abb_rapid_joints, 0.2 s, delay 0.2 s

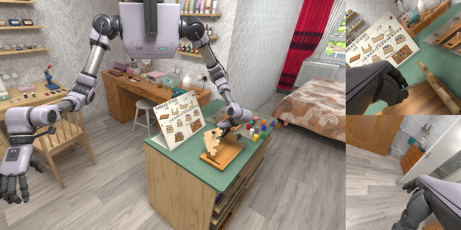R joints 21 22 82 23 -67 -3, 593 -426 1009, 0 0 -100, 100 0 0, 96, tips 15 -12 123, 26 105 124, 5 106 125, -16 106 122, -40 102 103. L joints -19 35 93 58 -101 -140, 168 429 834, 0 0 -100, 77 63 0, 0, tips 14 -40 123, 21 -58 126, 5 -53 124, -12 -42 56, -28 -39 51. Torso joints 783. Base. Camera 1052 -20 1510, -86 12 -49, 13 99 2
T_ROB_R: MoveAbsJ [21.4,21.7,81.9,22.7,-67.0,-3.2], vmax, fine, tool0;
T_ROB_R: g_MoveTo 96.0;
T_ROB_R: Set_thumb [15.0,-12.0,123.1];
T_ROB_R: Set_index [25.9,105.4,124.4];
T_ROB_R: Set_middle [5.0,106.2,125.3];
T_ROB_R: Set_ring [-16.1,106.2,121.7];
T_ROB_R: Set_little [-39.7,102.0,103.2];
T_ROB_L: MoveAbsJ [-19.4,34.6,92.6,58.0,-101.3,-140.5], vmax, fine, tool0;
T_ROB_L: g_MoveTo 0.2;
T_ROB_L: Set_thumb [13.9,-40.5,123.2];
T_ROB_L: Set_index [21.4,-58.0,125.5];
T_ROB_L: Set_middle [5.0,-53.3,123.9];
T_ROB_L: Set_ring [-11.7,-42.0,56.5];
T_ROB_L: Set_little [-27.6,-39.3,51.4];
Set_torso [783.5];
Set_base [0.0,0.0,0.0];

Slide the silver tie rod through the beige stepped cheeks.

T_ROB_R: MoveAbsJ [21.3,21.6,82.0,22.7,-67.0,-3.2], vmax, fine, tool0;
T_ROB_R: Set_thumb [15.0,-11.9,123.1];
T_ROB_L: MoveAbsJ [-19.6,34.9,92.5,58.0,-101.3,-140.7], vmax, fine, tool0;
T_ROB_L: g_MoveTo 0.0;
T_ROB_L: Set_thumb [17.4,-51.5,119.1];
T_ROB_L: Set_index [20.4,-48.7,122.1];
T_ROB_L: Set_middle [5.0,-52.5,123.6];
T_ROB_L: Set_ring [-11.6,-42.3,56.2];
T_ROB_L: Set_little [-27.3,-39.3,51.4];
